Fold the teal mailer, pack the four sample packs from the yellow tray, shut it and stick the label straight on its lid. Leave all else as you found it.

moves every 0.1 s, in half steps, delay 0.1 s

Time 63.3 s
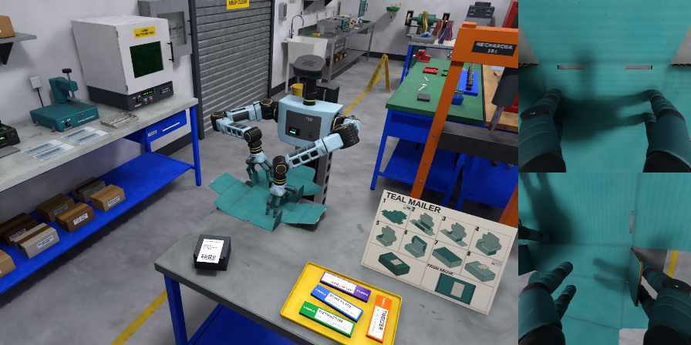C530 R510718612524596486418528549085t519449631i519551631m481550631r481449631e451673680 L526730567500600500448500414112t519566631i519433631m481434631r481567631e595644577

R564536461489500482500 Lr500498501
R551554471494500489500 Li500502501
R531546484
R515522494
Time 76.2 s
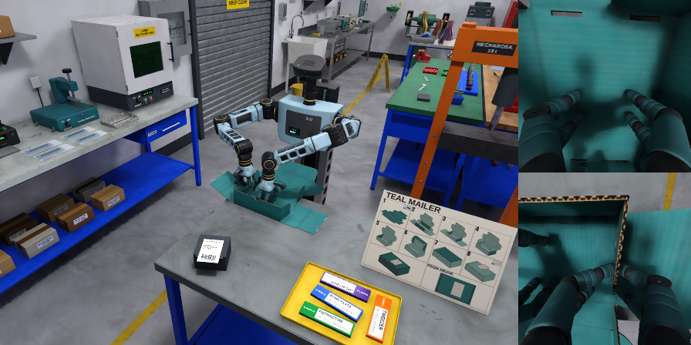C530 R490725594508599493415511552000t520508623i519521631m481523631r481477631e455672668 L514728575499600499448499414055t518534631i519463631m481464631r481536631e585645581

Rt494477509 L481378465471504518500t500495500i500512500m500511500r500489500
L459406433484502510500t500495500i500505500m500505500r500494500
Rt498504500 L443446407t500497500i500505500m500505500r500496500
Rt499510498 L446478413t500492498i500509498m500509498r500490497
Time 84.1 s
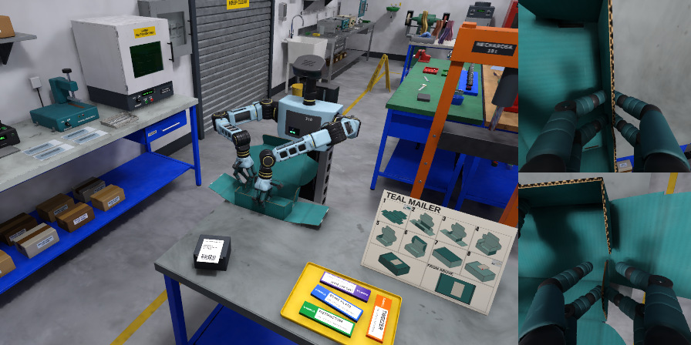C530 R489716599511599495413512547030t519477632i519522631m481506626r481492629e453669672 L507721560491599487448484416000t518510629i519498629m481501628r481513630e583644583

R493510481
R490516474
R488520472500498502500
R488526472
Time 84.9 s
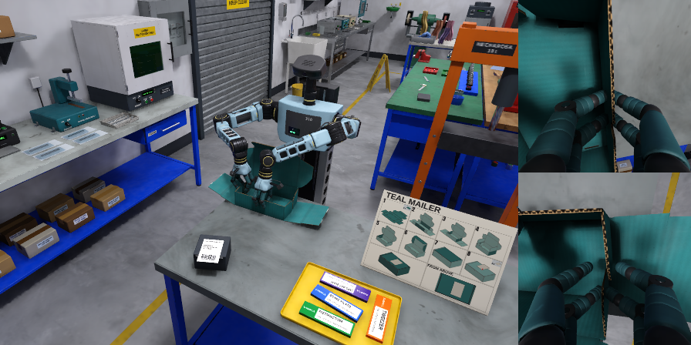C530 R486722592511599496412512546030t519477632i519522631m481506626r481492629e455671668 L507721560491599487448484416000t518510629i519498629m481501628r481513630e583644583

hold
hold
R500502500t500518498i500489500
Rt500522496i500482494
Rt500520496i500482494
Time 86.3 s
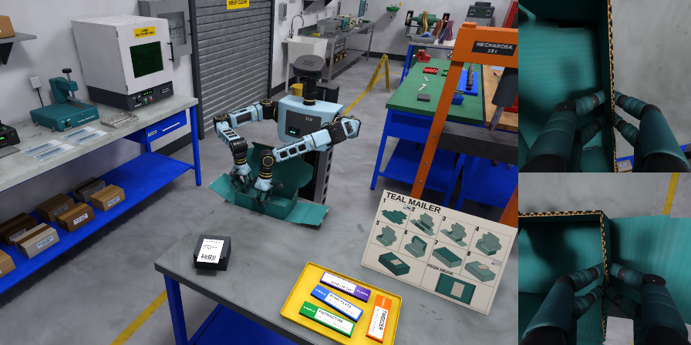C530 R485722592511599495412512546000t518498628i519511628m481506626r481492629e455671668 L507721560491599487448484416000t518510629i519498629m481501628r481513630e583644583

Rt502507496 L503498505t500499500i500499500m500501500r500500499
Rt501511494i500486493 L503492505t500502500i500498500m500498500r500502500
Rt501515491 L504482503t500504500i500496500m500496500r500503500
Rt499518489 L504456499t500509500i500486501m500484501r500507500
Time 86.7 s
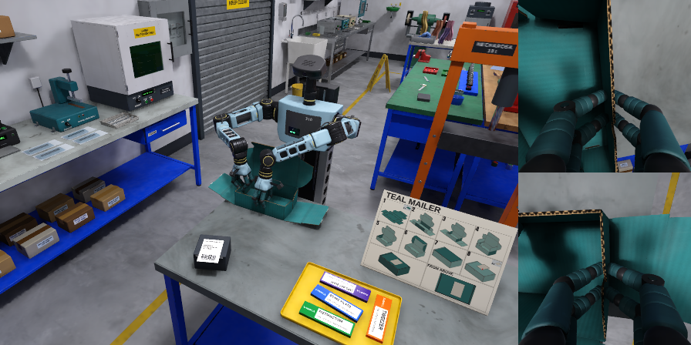C530 R485722592511599495412512546000t519496629i519509628m481506626r481492629e455671668 L507721560491599487447484417000t518512630i519496629m481499629r481516631e583644583

L509418495500504500500t500511501i500483501m500482502r500508500
L536404487503518507500t500506501i500487501r500505500
L578414477506540515500t500500501r500500501
L618434465507562523500m500496500r500498500
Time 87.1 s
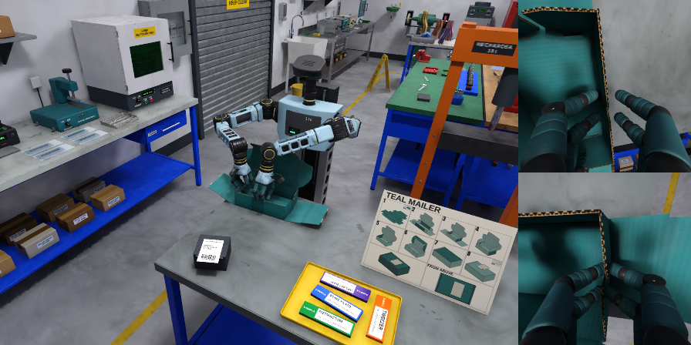C530 R485722592511599495412512546000t519498628i519511628m481506626r481492629e455671668 L510709559489599488443484420025t518522631i519481631m481482631r481523631e592637580

L642450457508576527500t500499500m500498500
L651458450510582530500
L655464448510584530500
L630472457508570526500
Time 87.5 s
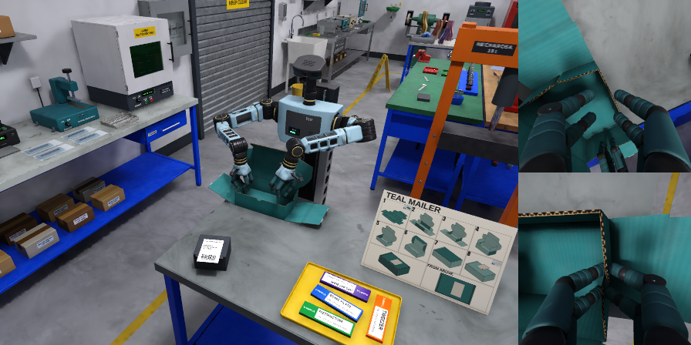C530 R485722592510599495412511546000t519498628i519512628m481506626r481492629e455671668 L532700552471596501418476449025t518521631i519479631m481480631r481521631e624640575

L585482472506544517500
hold
hold
hold
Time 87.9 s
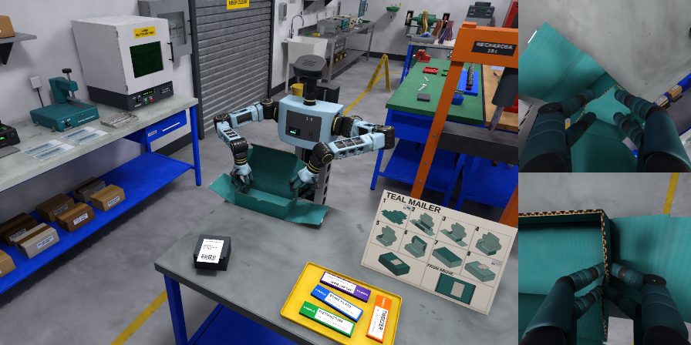C530 R486722592510599495412511546000t519498628i519512628m481506626r481492629e455671668 L545697547463592511410468469025t518521631i519479631m481480631r481521631e634644575

hold
hold
L557516500491530517500t500496500i500504500m500504500r500495500e557520513
L609532498485560534500
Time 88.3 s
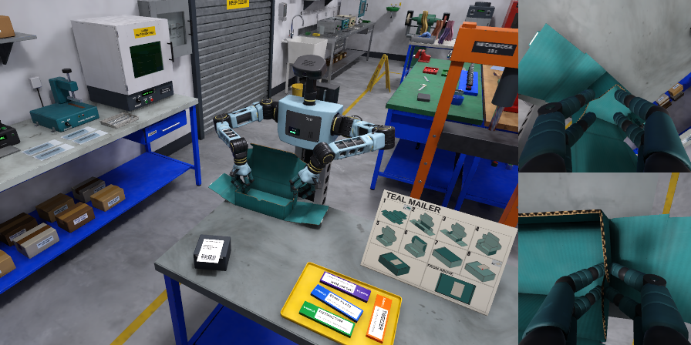C530 R485722592510599495412511546000t519498628i519512628m481506626r481492629e455671668 L546697547464592512410469470025t518521631i519479631m481480631r481521631e634644575

L654544497479580547500t500496500i500504500m500504500r500495500
L664548496478586553500t500496500i500504500m500504500r500495500
L652556496482576554500t500496500i500504500m500504500r500495500
L632566497490560553500t500496500i500504500m500504500r500495500
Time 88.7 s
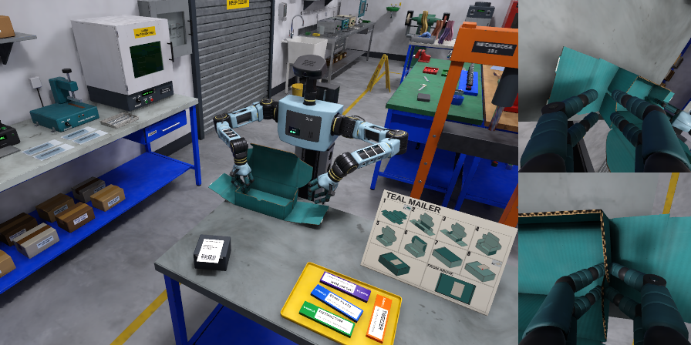C530 R486722592510599495412511546000t519498628i519512628m481506626r481492629e455671668 L566703547450584520415448508016t518516631i519484631m481484631r481515631e654654583

L607578500499538548500t500496500i500504500m500504500r500496500
L583582502506520541500t501500500i500500501m500501500r500499500
L552562504508510527500t500492497i500512495m500512495r500487495
L526534504504504515500t500498500i500502500m500502500r500499500
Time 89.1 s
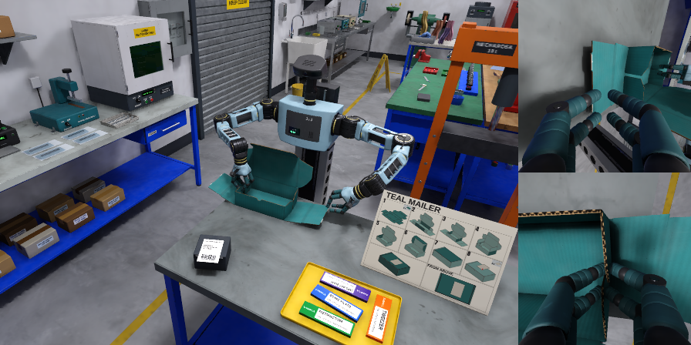C530 R486722592510599495412511546000t519498628i519512628m481506626r481492629e455671668 L586716547433566534441425530008t519512631i519488631m481488631r481511631e665662590

Lt500492497i500513494m500513494r500487494
L502502502t500503501i500497501m500497501r500503501
Lt500502502i500497502m500497502r500504502
Lr500504502
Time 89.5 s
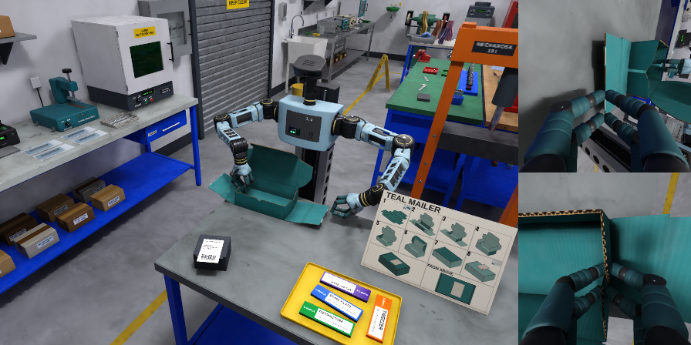C530 R485722592510599495412511546000t519498628i519512628m481506626r481492629e455671668 L588719547431563535444422529000t519507629i519494629m481493629r481506629e665663591

L495508503500500498500t500513501i500486502m500487501r500515501
L489528508499500494500r500513500
L476538513497500491500m500490500
L463538521495500493500
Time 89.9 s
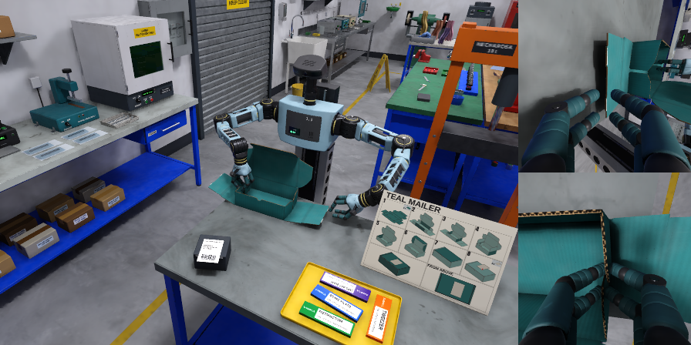C530 R486722592510599495412511546000t519498628i519512628m481506626r481492629e455671668 L587722547432564535443423529023t519520631i519481631m481481631r481519631e664663590

R504510501 L452528525497500495500
R510526500501500504500 L449516529
R514544498503498509500 L451506527498500498500
R519562497504498511500 L454500525e488494488
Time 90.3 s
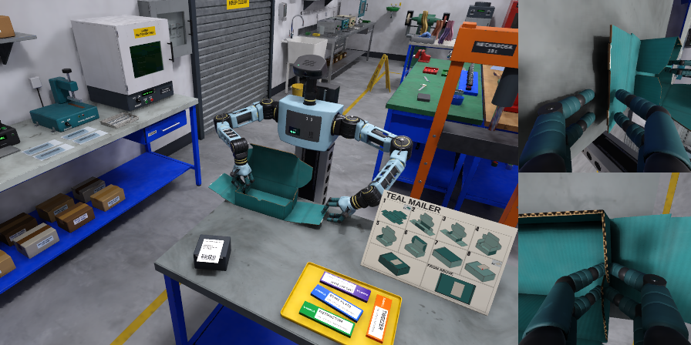C530 R486722592509599495412510546000t518499627i519512628m481505625r481492629e456671666 L580726551434567534441425531028t519522631i519478631m481478631r481522631e661664588

R514572498507498509500t500501500 L459486520
R508570499t500500502 L469460516
R502556502t500500503 L474434512
Rt500505500 L474412512
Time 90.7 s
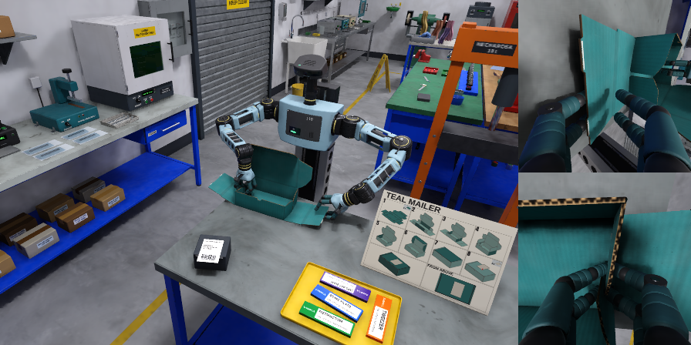C530 R488729591504600498411505546000t519496629i519510627m481505625r481491629e458673664 L574725554434567534440426531028t519522631i519478631m481478631r481522631e661663587

Rt500512495 L465404517
Rt499515493 L452404523500500498500
L434410533499500496500
R499522504 L419416540497500493500i500501499
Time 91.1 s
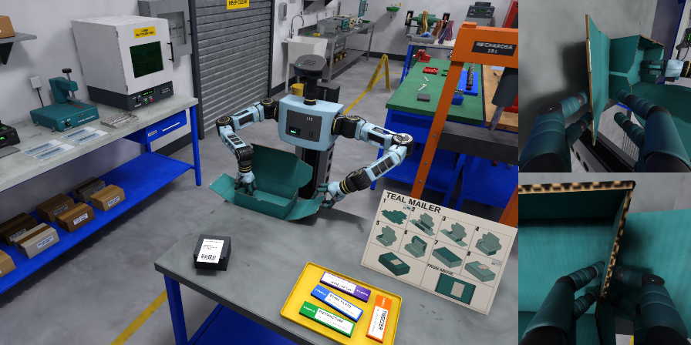C530 R489731591504600497411505545000t519496630i519509627m481505625r481491629e458674664 L568708557435568533440427531029t519522631i519477632m481478631r481522631e661659587

L410430545496500489500e458464471
L408444545494500487500
L415460544492500485500
R497522504502500500500 L423476541492500485500
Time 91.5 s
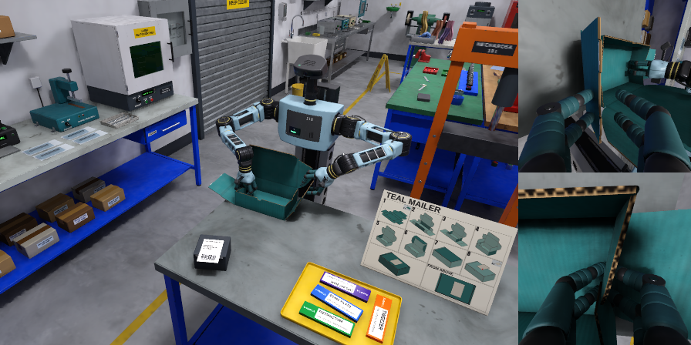C530 R489731591504600497411505545000t519496630i519509627m481505625r481491629e458674664 L554697564439573531435432533029t519522631i519478631m481477631r481522631e653653582

L456490524494500489500
L507502497497500495500m500501499
L554514474500500502500
L583522460501500504500m500501499
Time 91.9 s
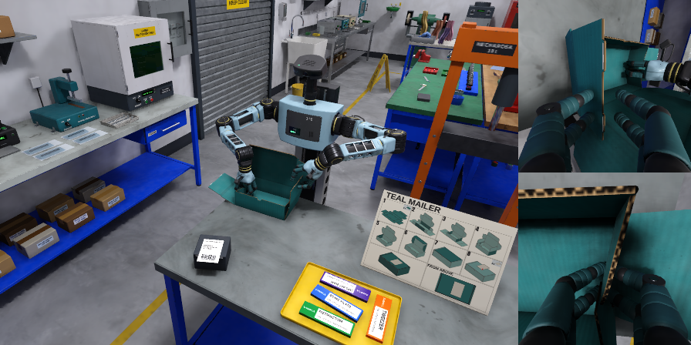C530 R489731591505600496411506545000t519496630i519509627m481505625r481491629e458674664 L549695566444577529431437536028t519522631i519478631m481478631r481522631e651652581

L594524455503500505500m500501500
L596518454503500505500
L603522449503500505500m500500501
L616534441505500507500
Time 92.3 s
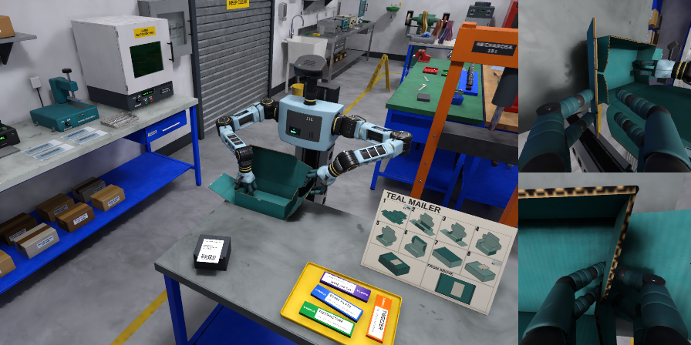C530 R489731591505600497411506545000t519496630i519509627m481505625r481491629e458674664 L564699559441575530433434534028t519522631i519478631m481478631r481522631e660657587

L607558445505500509500
L575582461505500509500
L526584486505502509500
Re502508500 L483566506503500507500e488504488
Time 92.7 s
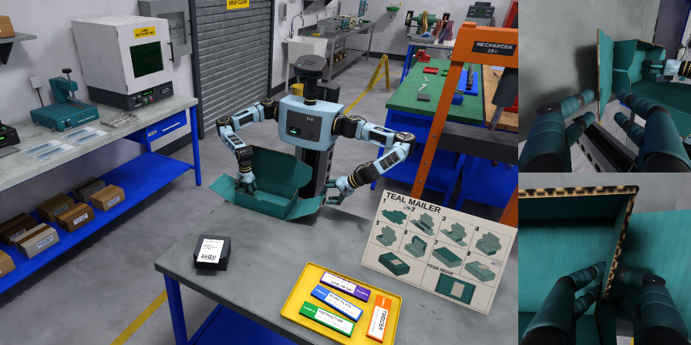C530 R489731591504600497411506545000t519496630i519509627m481505625r481491629e458674664 L579706552437571532437430533028t519522631i519478631m481478631r481522631e665660590

L465540515
L470518514
L485508508500500500500
L493502503
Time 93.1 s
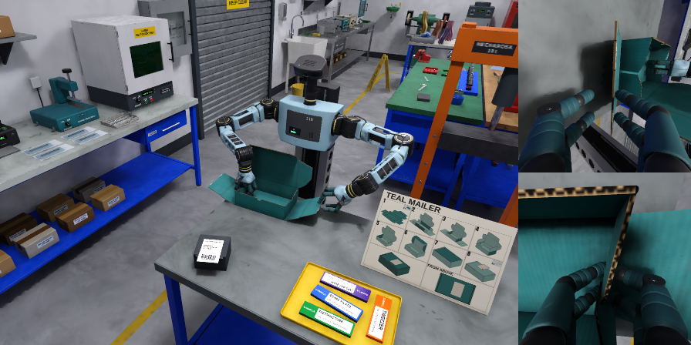C530 R489731591505600496411506545000t519496630i519509627m481505625r481491629e458674664 L576715553435569533439427532028t519522631i519478631m481478631r481522631e663660589

hold
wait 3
L494500499
L492500499
hold
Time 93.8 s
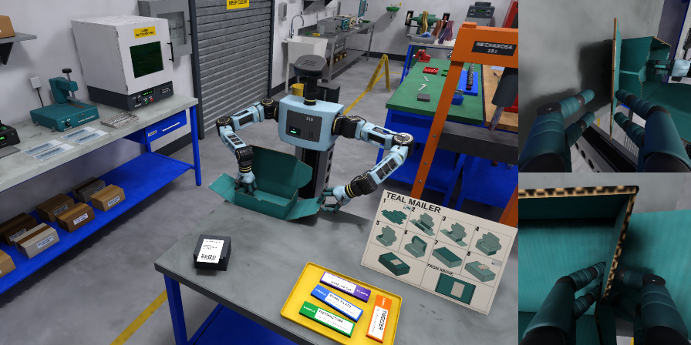C530 R489731591505600497411506545000t519496630i519509627m481505625r481491629e458674664 L576715553435569533439427532028t519522631i519478631m481478631r481522631e662660588

hold
hold
L518484487
L538474475
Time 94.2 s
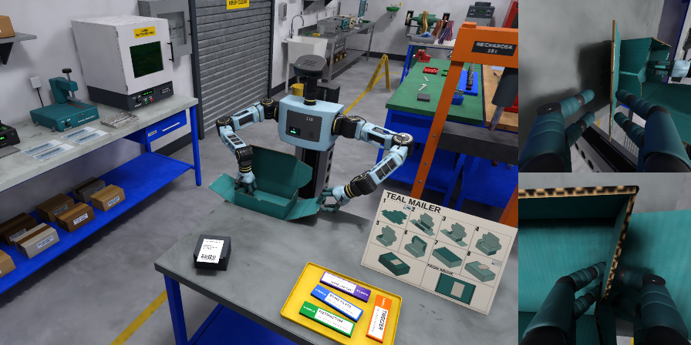C530 R489731591505600497411506545000t519496630i519509627m481505625r481491629e458674664 L576715552435569533439427532028t519522631i519478631m481478631r481522631e662660588

L551480469503500507500
L549500473506500511500
L533536481508500515500
L514560490509500518500
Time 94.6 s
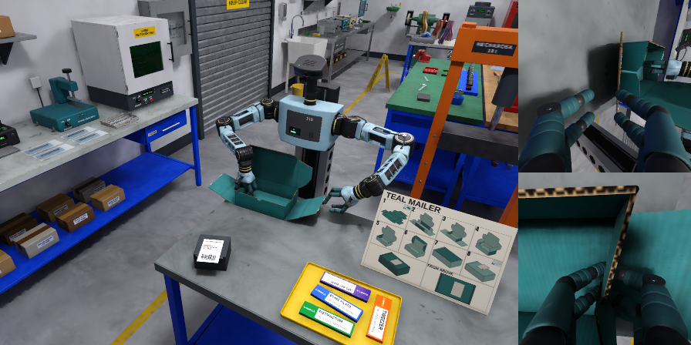C530 R489731591504600496411506545000t519496630i519509627m481505625r481491629e458674664 L584714548432564535443423530028t519522631i519478631m481478631r481522631e664661590

L489562504508502515500
L469544516506500513500
L459516520501500504500
L458490522499500496500
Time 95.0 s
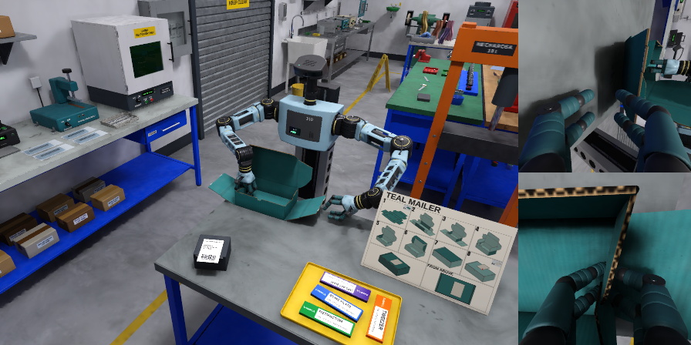C530 R489731591505600497411506545000t519496630i519509627m481505625r481491629e458674664 L581722549427557538450418527028t519522631i519478631m481478631r481522631e661664587

L462466523492500483500
L468454522488498474500
L478460515487498478500
L487476508
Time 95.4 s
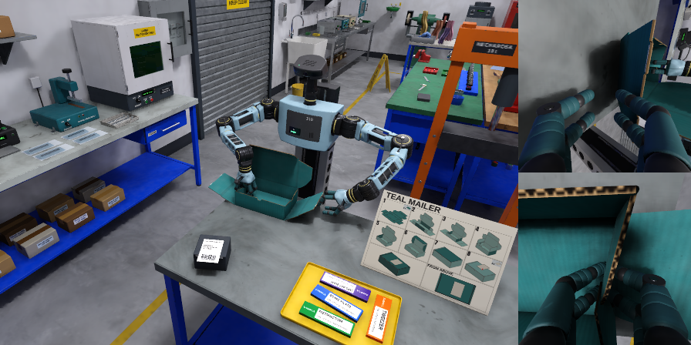C530 R489731591505600497411506545000t519496630i519509627m481505625r481491629e458674664 L576717552433565535442424530028t519522631i519478631m481478631r481522631e662662588

hold
hold
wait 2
Lt500502500i500498501m500498500r500503501
Lt500513503i500487504m500487503r500513504
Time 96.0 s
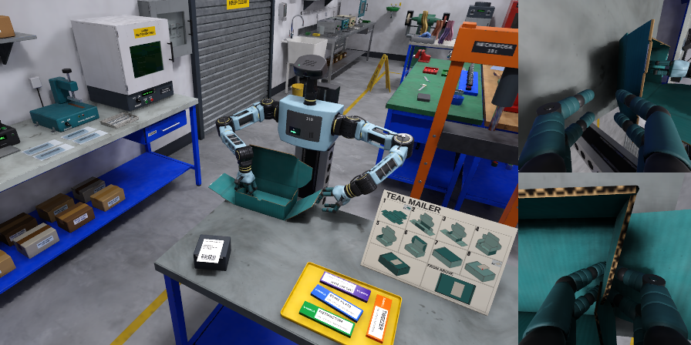C530 R489731591504600497411506545000t519496630i519509627m481505625r481491629e458674664 L575715553435568533439427532028t519522631i519478631m481478631r481522631e662661588

Lt500528503i500471504m500472503r500529504
Lt500535500i500462500m500462500r500538500
Lt500531497i500467497m500467497r500533497
hold
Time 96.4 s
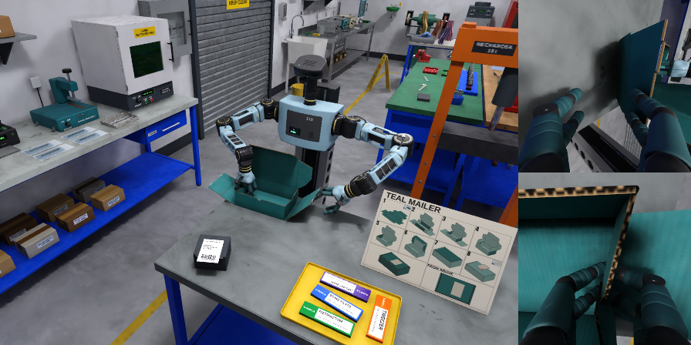C530 R489731591505600497411506545000t519496630i519509627m481505625r481491629e458674664 L575715553435568533439427532088t519553634i519449635m481449635r481551635e662661588

Lt500510497r500510497
Lt500506498
hold
hold
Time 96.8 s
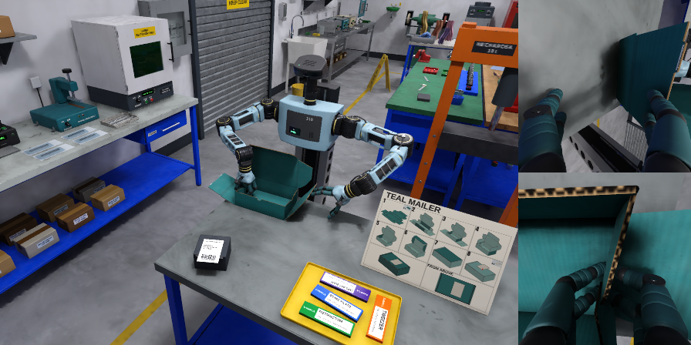C530 R489731591504600497411506545000t519496630i519509627m481505625r481491629e458674664 L575715553435568533439427532112t519566631i519435632m481435631r481565631e662661588

hold
L452476511504500511500t500487501i500511500m500511500r500488500
L408454523511500520500t500486501
L367448535513500522500t500488500i500511500m500511500r500489500e447490462
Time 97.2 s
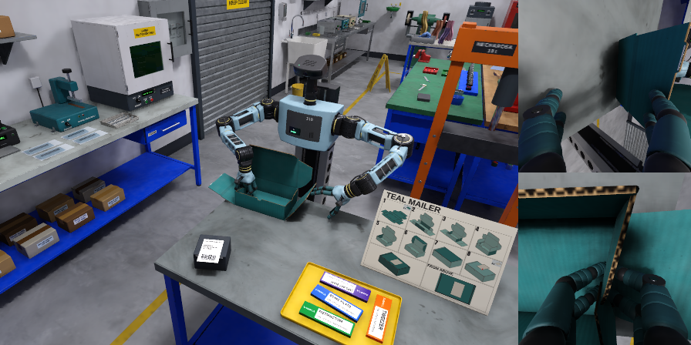C530 R489731591504600497411505545000t519496630i519509627m481505625r481491629e458674664 L572713554433566534441425531105t519561632i519439632m481439632r481561632e660661587

L352458541511500518500t500490499i500510499m500510499r500490499e434486456
L357476539501500504500t500489499i500510499m500510499r500490499e420480452
L370494533494500489500t500489493i500510497m500511496r500489494e412472454
L399512525484500471500t500489488i500511489m500512489r500488488
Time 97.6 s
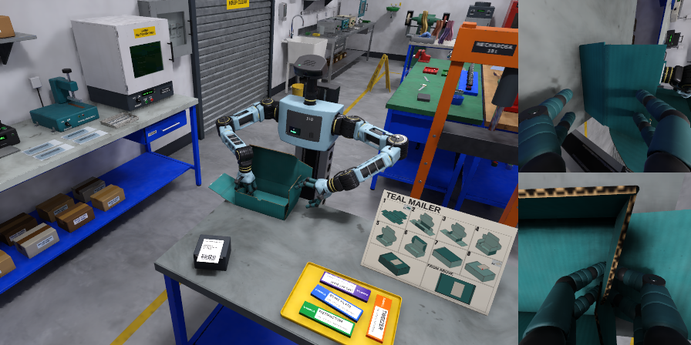C530 R489731591504600497411506545000t519496630i519509627m481505625r481491629e458674664 L552707559428559538448419527081t519548631i519451631m481451631r481548631e652659581

L426524519478498458500t500494491i500506494m500507492r500494491
L454534513472498447500t500496494i500506491m500505491r500495492
L471536508470498445500t500495499i500509499m500508499r500492499
L486528502476498458500t500485495i500525493m500523494r500477494
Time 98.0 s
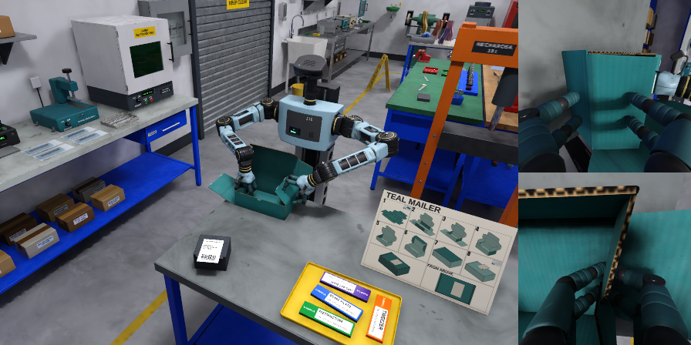C530 R489731591504600497411506545000t519496630i519509627m481505625r481491629e458674664 L538710562442575531433434535061t519537620i519461624m481461622r481538621e637652575

Lt500478491i500533487m500532488r500469487
L498508498492500489500t500486494i500522491m500522491r500477490
Lt500513503i500485499m500485500r500516502
Li500476501m500475502r500528507
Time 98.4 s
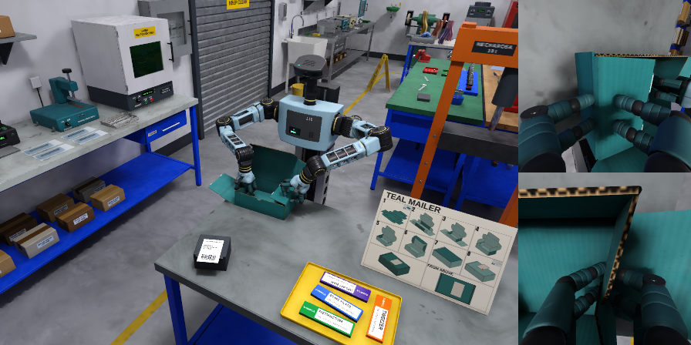C530 R489731591504600497411505545000t519497630i519510627m481505625r481491629e458674664 L537714562456587523423451540020t519518613i519482617m481483616r481514612e630646574

Lt500520505i500473500m500472502r500532506
Lt500508501i500490500m500489500r500524502
L498502502t500502500i500499500m500499500r500513500
L496500501i500500501m500501500r500508500
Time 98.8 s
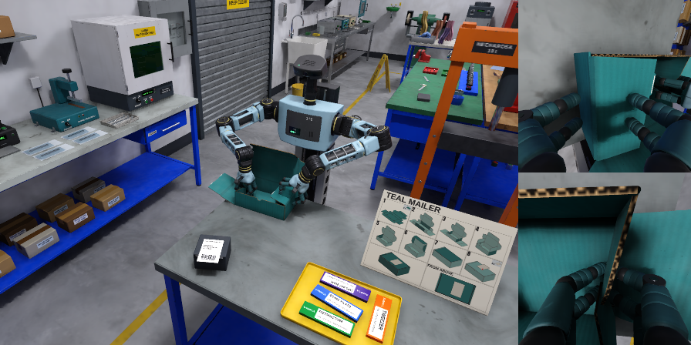C530 R489731591505600497411506545000t519497630i519510627m481505625r481491629e458674664 L536714562457588522422452541059t519538619i519463619m481463619r481539620e629646574

L492498501t500499500r500506499
L492500499
L494502499i500501500r500505499
L496504499r500505499
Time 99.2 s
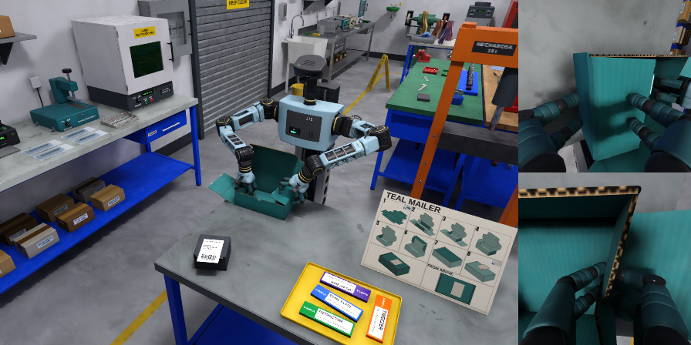C530 R489731591505600497411506545000t519496630i519510627m481505625r481491629e458674664 L536713562457588522422452541058t519537619i519463619m481463619r481539620e629645574

Lr500504499
hold
Lr500503498
hold
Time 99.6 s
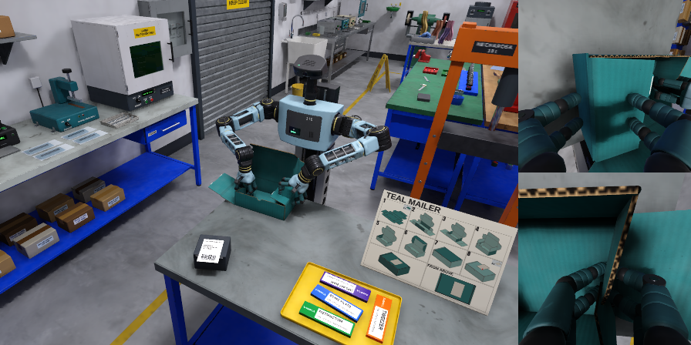C530 R489731591505600497411506545000t519496630i519510627m481505625r481491629e458674664 L536714562457588522423452541057t519537619i519463619m481463619r481538619e629646574

Lr500502498
L498504500499500496500
L498514500491500478500r500502499
L498524502480500459500r500501500
L493534503472500445500r500500501
L489540504468500441500
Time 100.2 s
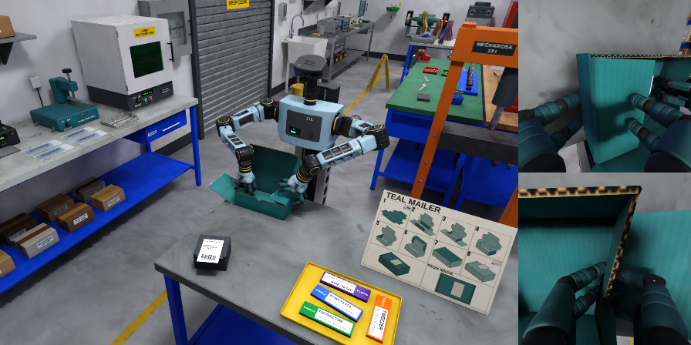C530 R489731591504600497411505545000t519497630i519510627m481505625r481491629e458674664 L536715562465592519419461543058t519537619i519464619m481463619r481537619e624643574

L487546504472500447500t500499500e391484512
L487548504476500458500e405500512
L491536503484500473500r500499500e438508507
Le467504505
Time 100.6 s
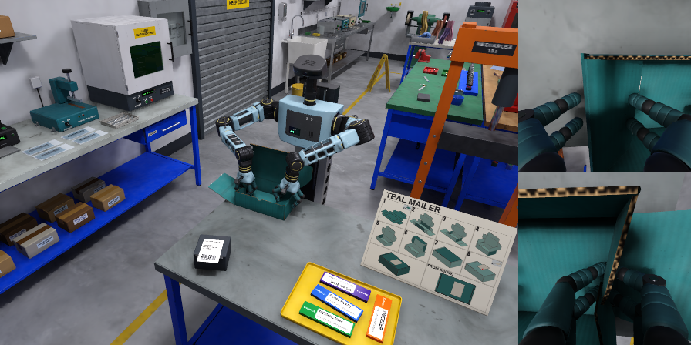C530 R489731591505600497411506545000t519496630i519510627m481505625r481491629e458674664 L535723563497600503411496546057t519536619i519464619m481463619r481537619e605640576

Lr500499499
L500504500
hold
hold
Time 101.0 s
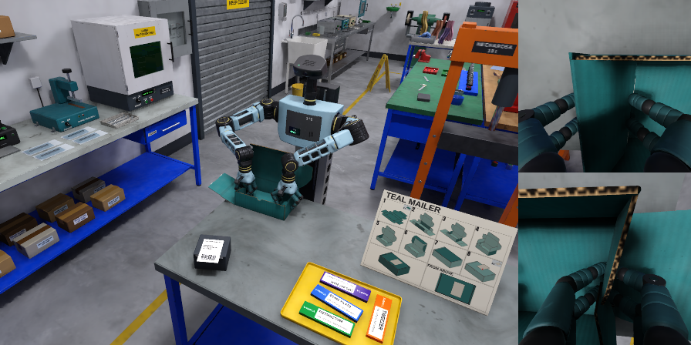C530 R489731591505600497411506545000t519496630i519510627m481505625r481491629e458674664 L534725563500600500411500546057t519536619i519464619m481463619r481536618e603640576

L500504500i500511490m500512490
L504508499
L511514494i500510491m500511491
L515520492t500495499i500503500m500503500r500493499e513518492
L518522491t500485495i500512498m500512498r500477492e514522490
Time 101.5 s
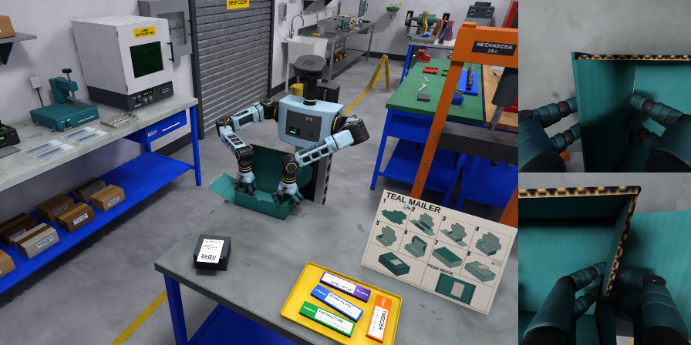C530 R489731591505600497411506545000t519496630i519510627m481505625r481491629e458674664 L536726562500600500411500546046t519536619i519474611m481474610r481536618e604641576

L515524492t500487496i500511498m500511498r500480493e516524490
L511520494t500492495i500508496m500507496r500488494e511520492
L507516495t500495493i500503495m500503495r500493492
L505512497t500495492i500504495m500504495r500493491
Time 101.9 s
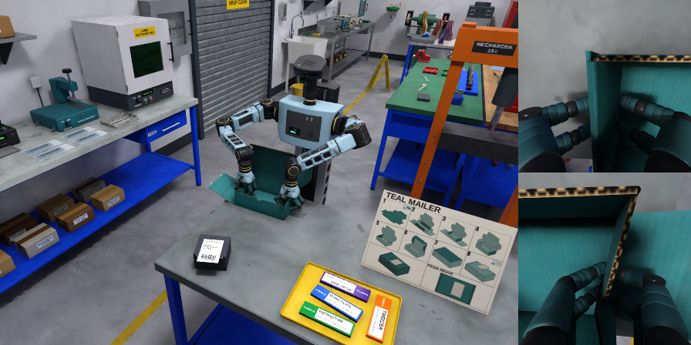C530 R489731591505600497411506545000t519496630i519510627m481505625r481491629e458674664 L538729561500600500411500546024t519523614i519483609m481483609r481521614e606644574

Lt500493493i500506496m500506496r500490491
L504506499t500491495i500510496m500510496r500487492
hold
Li500508497m500508497r500488493
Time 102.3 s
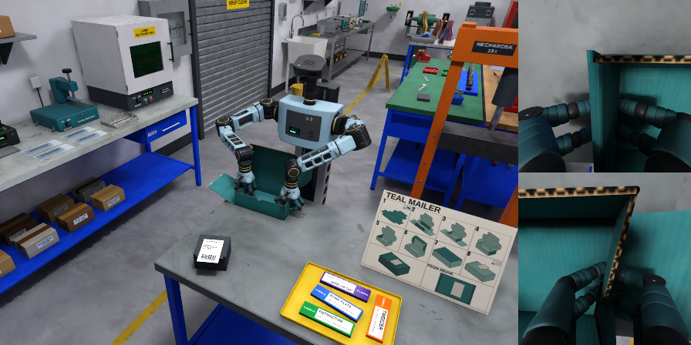C530 R489731591505600497411506545000t519496630i519510627m481505625r481491629e458674664 L538731561500600500411500546016t519519608i519487605m481487605r481519609e606645574

Li500507497m500507497r500488493
Lt500494497i500507496
Lt500493497i500508496m500508496r500487492
L500504500i500508495m500508495r500487491
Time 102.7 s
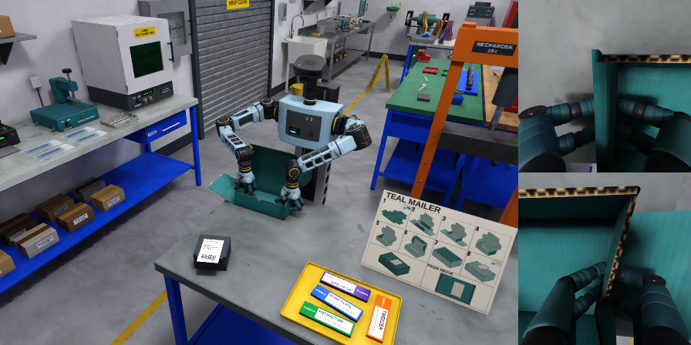C530 R489731591505600497411506545000t519496630i519510627m481505625r481491629e458674664 L538731561500600500411500546013t519518608i519489605m481489605r481518609e607645574

L500510500
L500518500t500493496i500509494m500509494r500486490
L500522500
L498524502
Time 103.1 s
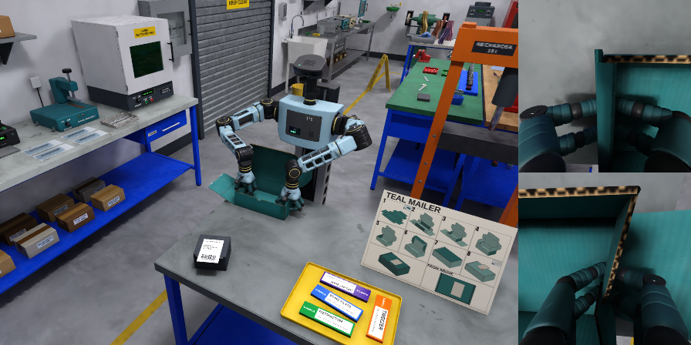C530 R489731591505600497411506545000t519496630i519510627m481505625r481491629e458674664 L539731561500600500411500546009t519516608i519491603m481491603r481516608e607645574

L498526502t500494497r500487491
L495524503t500493495i500507498m500507498r500487490
hold
hold
